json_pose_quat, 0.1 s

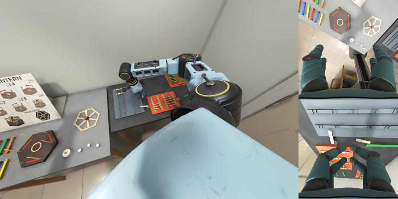R 414 -315 875, -23 -25 -94, 85 -52 -7, 7, tips 18 -11 131, 19 12 131, -19 11 131, -19 -11 131. L 534 249 1180, 0 0 -100, 0 -100 0, 112, tips 19 66 131, 19 -66 131, -19 -66 131, -19 66 131. Base. Head -47 57. Camera 103 -52 1430, 38 -40 -84, -73 -69 0
{"right": {"position": [0.414, -0.315, 0.875], "rotation": [0.052, 0.856, 0.488, -0.161], "gripper": 0.007, "thumb": [0.018, -0.011, 0.131], "index": [0.019, 0.012, 0.131], "middle": [-0.019, 0.011, 0.131], "ring": [-0.019, -0.011, 0.131]}, "left": {"position": [0.534, 0.249, 1.180], "rotation": [0.001, -1.000, 0.000, 0.001], "gripper": 0.112, "thumb": [0.019, 0.066, 0.131], "index": [0.019, -0.066, 0.131], "middle": [-0.019, -0.066, 0.131], "ring": [-0.019, 0.066, 0.131]}, "base": [0.000, 0.000, 0.000], "head": [-0.814, 0.987]}

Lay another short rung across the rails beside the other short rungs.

{"right": {"position": [0.491, -0.279, 0.875], "rotation": [0.066, 0.857, 0.490, -0.145], "gripper": 0.006, "index": [0.019, 0.011, 0.131], "middle": [-0.019, 0.010, 0.131]}, "left": {"rotation": [0.000, -1.000, 0.000, 0.001]}, "head": [-0.813, 0.987]}
